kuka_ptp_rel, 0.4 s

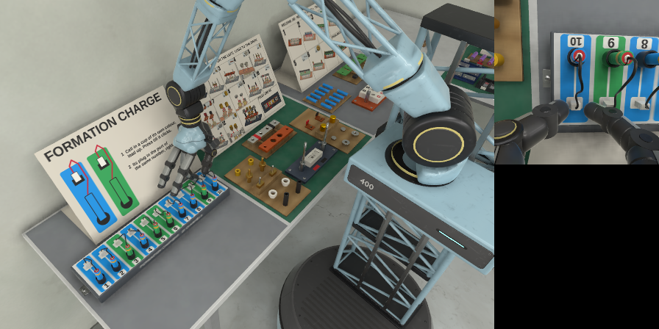R joints 61 46 -6 109 20 34 -89, 329 -522 66, 5 16 -99, 99 10 7, 17, tips 0 -21 176, 30 124 157, 0 19 178, -30 125 157. Torso joints 579. Base. Camera 779 184 915, -48 -52 -70, -74 67 1

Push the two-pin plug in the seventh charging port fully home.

PTP_REL {A1 -1.01, A2 -0.03, A3 -0.41, A4 -2.20, A5 -0.40, A6 2.15, A7 1.43}
